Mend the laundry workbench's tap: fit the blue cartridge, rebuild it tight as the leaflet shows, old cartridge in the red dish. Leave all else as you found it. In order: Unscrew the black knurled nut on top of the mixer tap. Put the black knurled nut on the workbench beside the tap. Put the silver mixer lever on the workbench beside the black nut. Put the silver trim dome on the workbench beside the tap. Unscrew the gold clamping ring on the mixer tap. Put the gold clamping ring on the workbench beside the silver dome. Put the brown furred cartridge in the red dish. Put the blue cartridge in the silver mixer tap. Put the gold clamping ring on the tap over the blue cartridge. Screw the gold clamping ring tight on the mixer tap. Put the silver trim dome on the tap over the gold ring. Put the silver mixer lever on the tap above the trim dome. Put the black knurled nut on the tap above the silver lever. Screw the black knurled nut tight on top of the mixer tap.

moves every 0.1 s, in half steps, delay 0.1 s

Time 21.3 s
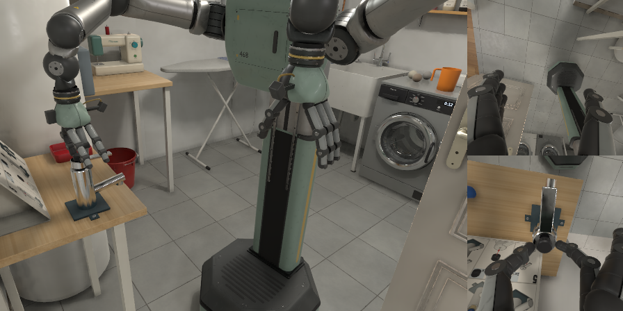C526 R398604442499600500563501423033t500474645i523602629m500525647r477603629e410508512 L530565386500600500427500569126t500576645i523426647m500426647r477426647e602479397

R502498502500596500500e502504494
R502498502500586500500e502500496
R500498504500556500500
R500498502498524500500
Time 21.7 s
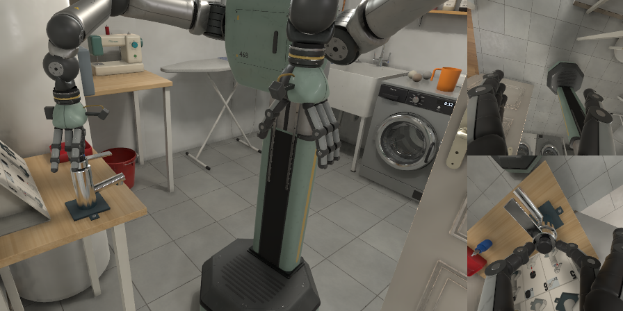C526 R398604442500600501498501400033t500474645i523602629m500525647r477603629e410508511 L530565386500600500427500569126t500576645i523426647m500426647r477426647e602479397

R502498502498508500500
R502498504500502500500
hold
R500500502500500500500
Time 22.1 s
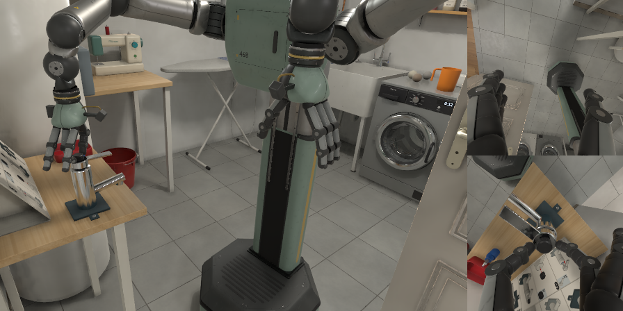C526 R398604442500600500494500400033t500474645i523602629m500525647r477603629e409509512 L530565386500600500427500569126t500576645i523426647m500426647r477426647e602479397

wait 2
Rt500501500m500498500
Rt500504500m500495500
Rm500495500
Rt500504500m500495500
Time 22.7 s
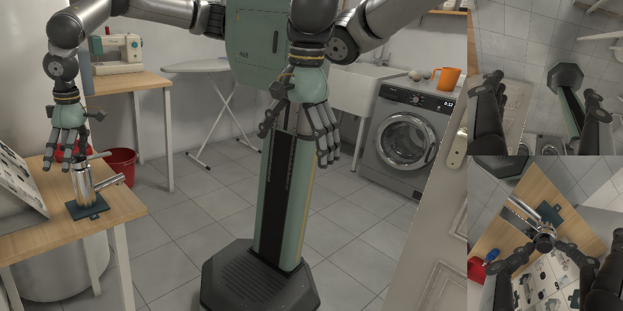C526 R398604442500600500494500400029t500475645i523602629m500522647r477603629e410509512 L530565386500600500427500569126t500576645i523426647m500426647r477426647e602479397

Rt500504500m500499500
Rt500502500
R502498504t500505499i500499501m500490497r500498501
Rt500506498i500497503m500488496r500496504
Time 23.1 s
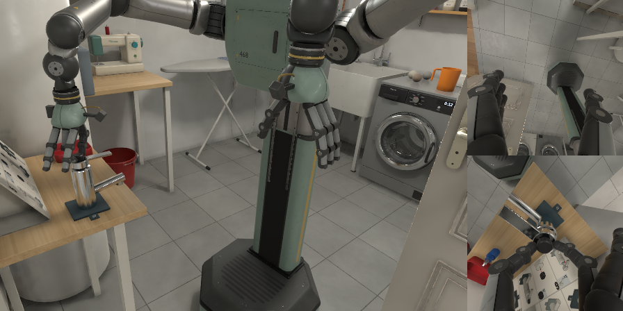C526 R398604442500600500494500400025t500478645i523602629m500521647r477602629e409509512 L530565386500600500427500569126t500576645i523426647m500426647r477426647e602479397

Rt500504498i500496503m500491497r500495504
Rt500506498i500495504m500491497r500495504
R502498502500496500500t500507498i500495504m500490497r500498502
R502498502500474500500m500489497
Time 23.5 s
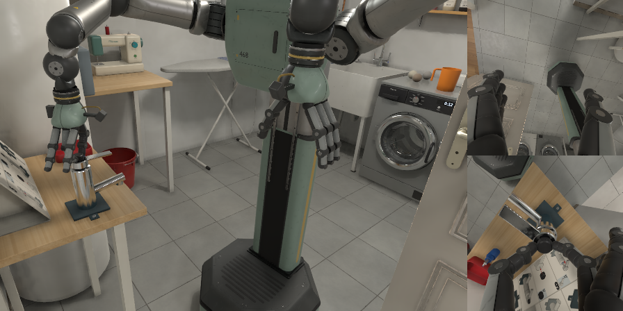C526 R398604442500600500494500400022t500479644i523598633m500518646r477594636e409509512 L530565385500600500427500569126t500576645i523426647m500426647r477426647e602479397

R502498502500446500500t500508498i500497503m500488496r500503497
R502498502500422500500t500509497i500497502m500487495e509482491
R502498504500406500500t500510497i500497502m500485495r500501499
R502498504500400500500t500511496m500484494r500502499
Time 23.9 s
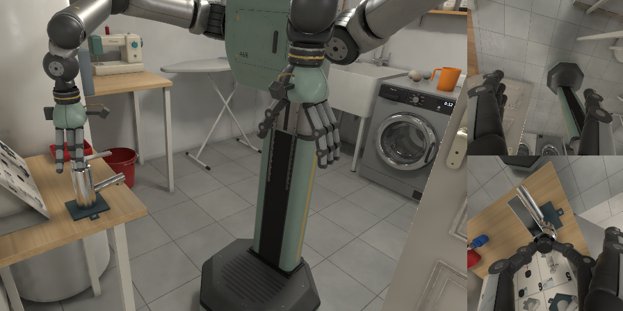C526 R398604442500600500539500408021t500479645i523593636m500517646r477594637e411505511 L530565386500600500427500569126t500576645i523426647m500426647r477426647e602479397

R500498502500398500500t500512496i500498502m500483494
R500498502500400500500i500497502m500482493r500502499
R502498502500398500500t500513495m500481492e504496494
R502498504500398500500t500514495i500500499m500480492r500499501e500504496
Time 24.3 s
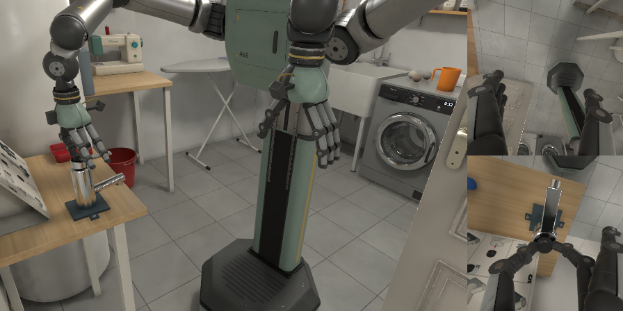C526 R399604442500600500593500462020t500479645i523591639m500517646r477596635e412502510 L530565386500600500427500569126t500576645i523426647m500426647r477426647e602479397

R500498502500398500500t500515494i500498501m500479491r500498501
R502498502500398500500t500516494i500496502m500478490e502500496
R502496504498398500500i500495503m500476490r500499501e498508500
R502496502500398500500t500517493i500495503m500475489r500495503
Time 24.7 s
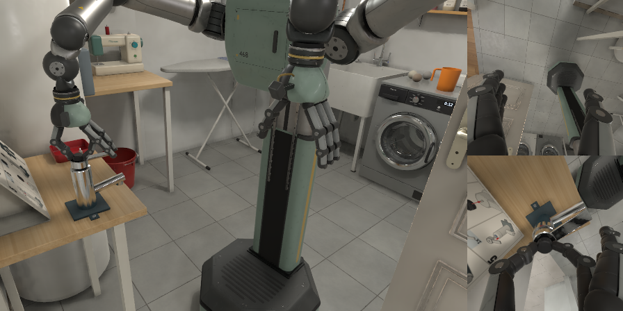C526 R399604442500600500593500538020t500480644i523587640m500517646r477593637e412502511 L530565386500600500427500569126t500576645i523426647m500426647r477426647e602479397

R502496502500400500500t500518493i500496502m500474488e503504492
R502496502500398500500i500496502m500473487
R502498502498398500500t500519492i500497502m500472486r500495503e500504498
R502496502498398500500t500520491i500497502m500471485r500494503
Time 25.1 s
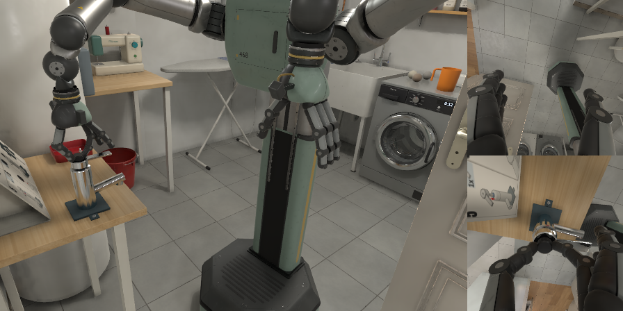C526 R399604442500600500531500595019t500480644i523582643m500517646r477587640e412502510 L530565386500600500427500569126t500576645i523426647m500426647r477426647e602479397

R502496502500398500500e500506496
R502496502500400502500i500497501r500495502e498510496
R502496502500398500500m500470485r500495502
R502496502500398500500e502502494
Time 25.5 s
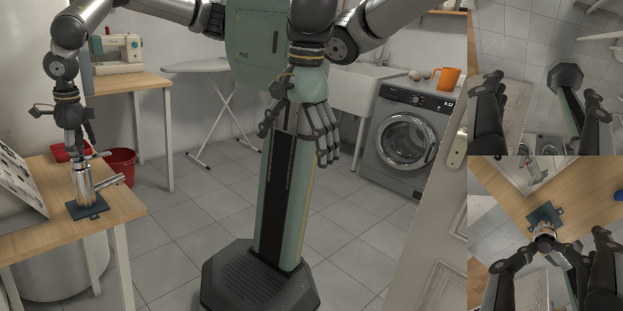C526 R398604442500600500464500593019t500480644i523579644m500517646r477581643e412501510 L530565386500600500427500569126t500576645i523426647m500426647r477426647e602479397

R502496502500400500500
R502496502500398500500
R502496504498406500500
R502496504498442500500
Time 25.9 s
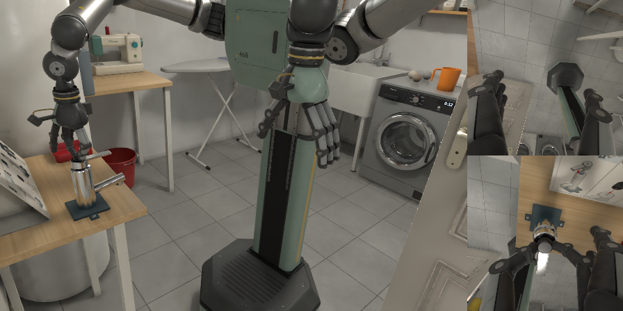C526 R398604442500600500409500542019t500480644i523579645m500517646r477578645e413499510 L530565386500600500427500569126t500576645i523426647m500426647r477426647e603479397

R502496504500480500500
hold
hold
R502496502500504500500t500515494i500499500m500476489
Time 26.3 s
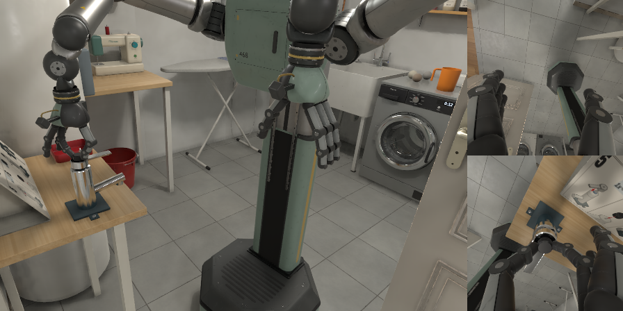C526 R398604442500600500403500526019t500480644i523579645m500517646r477578645e413498510 L530565385500600500427500569126t500576645i523426647m500426647r477426647e603479397

R502496502500510500500t500505498m500492497
R502496504500522500500t500499500i500501500m500500501
R502496504500536500500i500501500m500500499
R500498504500564500500t500499500m500500499
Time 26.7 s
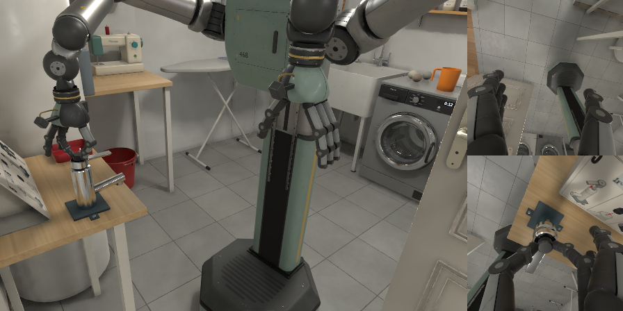C526 R399603442500600500407500537023t500479644i523579644m500519647r477578645e413499510 L530565386500600500427500569126t500576645i523426647m500426647r477426647e603479397

R500500504500590500500t500499500m500500499
R500500502498602500500t500497500m500502500
R500498502498602500500t500495500i500508496m500505500r500508496
R502500504500602500500t500495500i500515491m500505500r500513493
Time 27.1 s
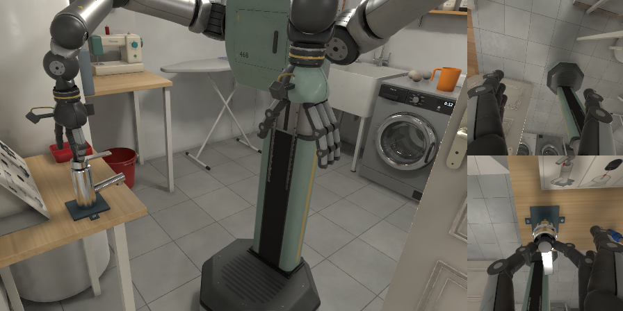C526 R398604442500600499451501587026t500477644i523579644m500521646r477578644e410505512 L530565386500600500427500569126t500576645i523426647m500426647r477426647e602479397

R502500502500602500500t500497500i500516490r500514492
R502498502500604500500i500515490r500513492e498514498
R502498502500604500500i500510493r500510493e503504492
R502498502500602500500i500506495r500509493e502502494
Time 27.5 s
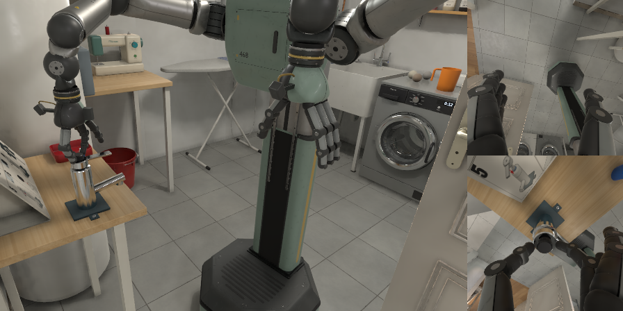C526 R399604442500600499527501596034t500473644i523598633m500525646r477595635e410508512 L530565386500600500427500569126t500576645i523426647m500426647r477426647e602479397

R502498502500602500500e502502494
R502498502500602500500i500502498e502500496
R502498502500602500500i500503498e502502494
R502498502500602500500r500501499e502502494
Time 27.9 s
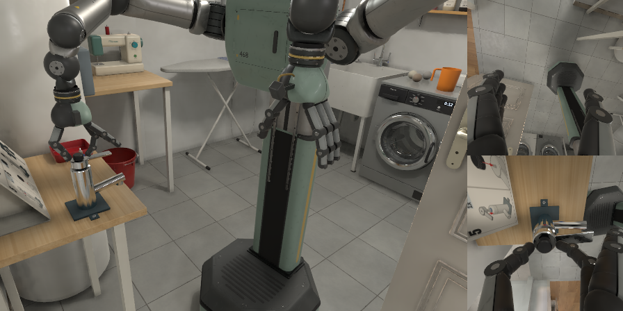C526 R399603442499600500592501540034t500473644i523600632m500525646r477602630e410508512 L530565386500600500427500569126t500576645i523426647m500426647r477426647e602479397

R500498502500602500500e502502494
R500498502500602500500e502500496
R502500502498604500500i500501499e502500494
R502498502498604500500e502500494
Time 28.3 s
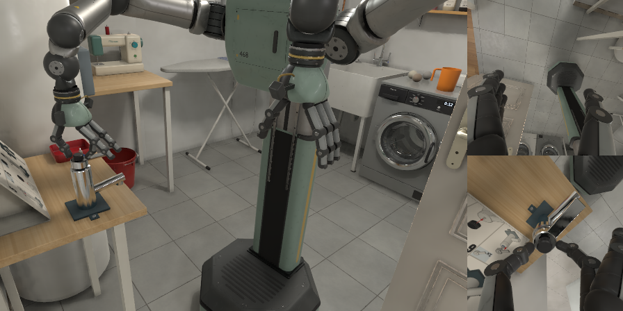C526 R399604442499600500596501472034t500473644i523602630m500525646r477602629e410507512 L530565386500600500427500569126t500576645i523426647m500426647r477426647e602479397

R500498504500602500500
R500498504500602500500e502504494
R500500504500602498500e502502494
R500498502500602500500e502502494
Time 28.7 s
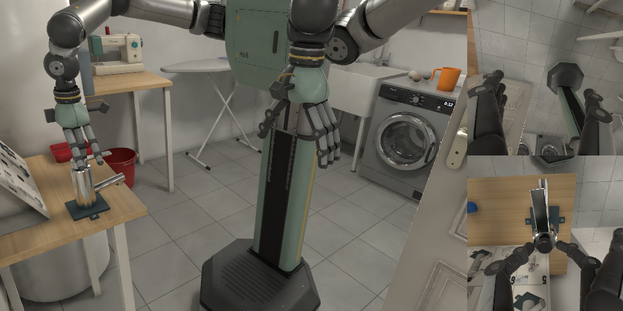C526 R398604442499600500549501413034t500473644i523602629m500525646r477602629e410508512 L530565386500600500427500569126t500576645i523426647m500426647r477426647e602479397

R502498502500602500500e502502494
R502498502498602500500e502498496
R500498502498602500500e500502498
R500498504500604500500e500508496
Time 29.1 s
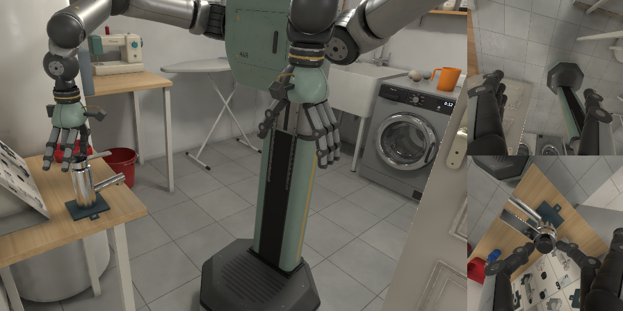C526 R399603442500600500473500404034t500473644i523603629m500525646r477602629e410508512 L530565386500600500427500569126t500576645i523426647m500426647r477426647e602479397

R500500504500596500500e502502494
R500500502500558500500
hold
hold
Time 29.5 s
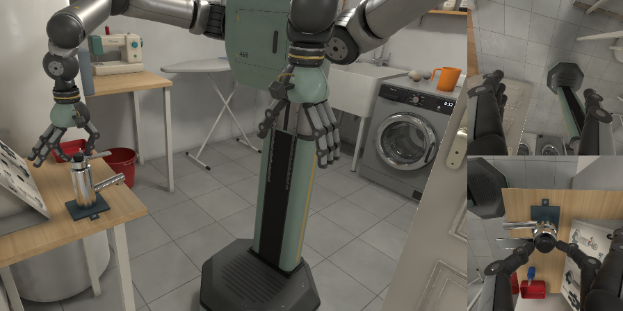C526 R398604442500600501426501433034t500473644i523603629m500525646r477602629e410508512 L530565386500600500427500569126t500576645i523426647m500426647r477426647e602479397

R502498504500500500500
hold
R500498502t500501500m500499500
Rt500504500m500496500
Rt500508500m500492500
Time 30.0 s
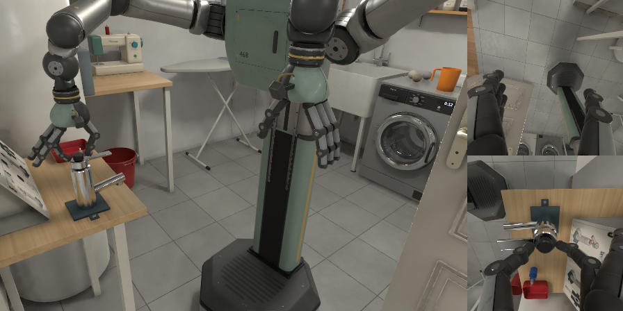C526 R398604442500600501426501433032t500474644i523603629m500524646r477603629e410508512 L530565386500600500427500569126t500576645i523426647m500426647r477426647e602479397

Rt500502500m500497500
Rt500511497i500496503m500484495r500496503
Rt500499500i500501500m500499500r500501500
R502498504498496500500t500504499i500501500m500494498r500501500
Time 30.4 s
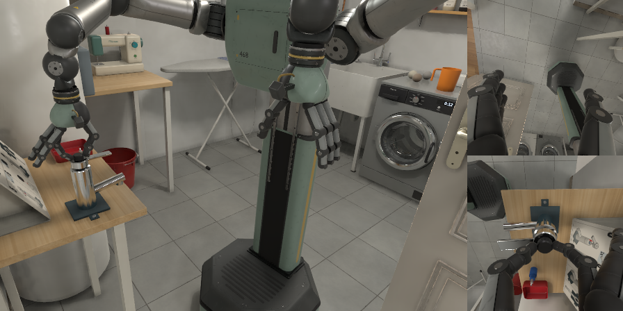C526 R398604442500600501426501433022t500479644i523600631m500519646r477600631e410508512 L530565386500600500427500569126t500576645i523426647m500426647r477426647e602479397

R502498502498474500500t500514495i500497503m500478491r500497503
R502498502500446500500t500525489i500494505m500464480r500494505
R502496502500422500500t500526487i500492507m500461477r500492507e509482491
R502496502500406500500t500527487i500494505r500494505
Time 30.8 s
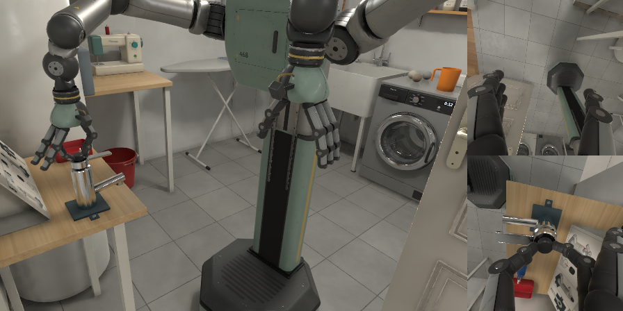C526 R398604442500600500455500411019t500480644i523595636m500517645r477595636e410506511 L530565386500600500427500569126t500576645i523426647m500426647r477426647e602479397

R502496502500398500500t500526488i500495503m500462478r500495503
R502496502500398500500t500525488i500496503r500496503
R502496502500398502500t500525489m500463479
R502496502498398500500e504492494
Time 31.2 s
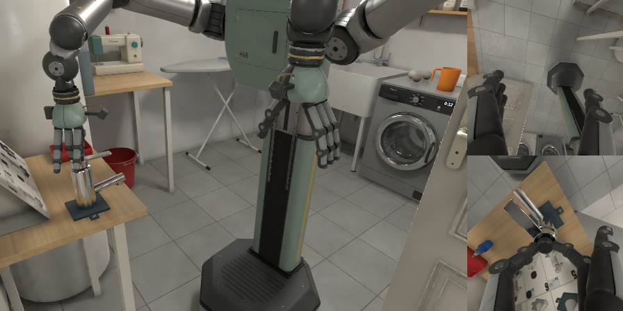C526 R398604442499600501531501405019t500481644i523589640m500517646r477589640e412502510 L530565386500600500427500569126t500576645i523426647m500426647r477426647e602479397

R504496502500400500500e500504498
R504496502500400500500
R502496502500398500500t500524489i500499500m500464480r500499500e502502494
R502496502500398500500m500465481e498510500
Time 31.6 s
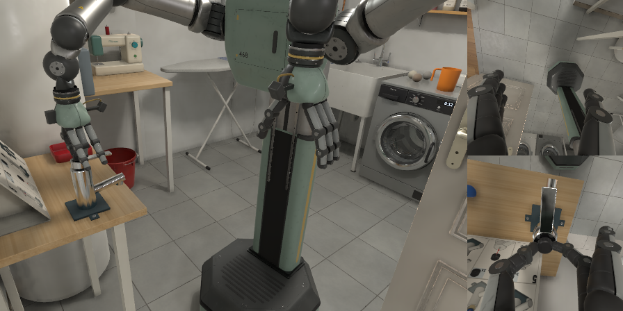C526 R398604442499600500588500453019t500481644i523589640m500517646r477589640e412502510 L530565386500600500427500569126t500576645i523426647m500426647r477426647e602479397

R502496502500398500500t500523489
R502496502500398500500i500496502r500496502e502500496
R502496502500398500500t500523490i500494503m500466481r500494503
R502496504500400500500e502500496
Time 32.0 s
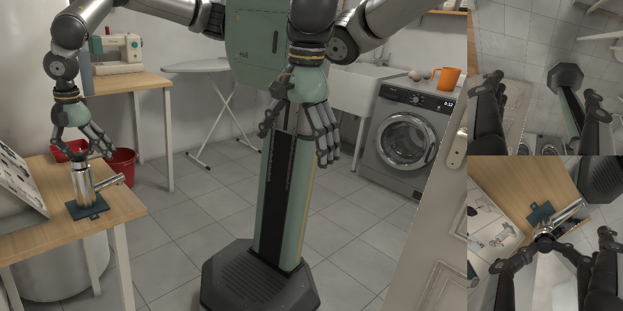C526 R398604442500600500596500530019t500481644i523585642m500517646r477585642e412501510 L530565386500600500427500569126t500576645i523426647m500426647r477426647e603479397

R502496504500398500500i500495503r500495503e500504498
R502496504500398500500i500495502m500466482r500495502e500504498
R502496504500400500500e500504498
R502496504500398500500
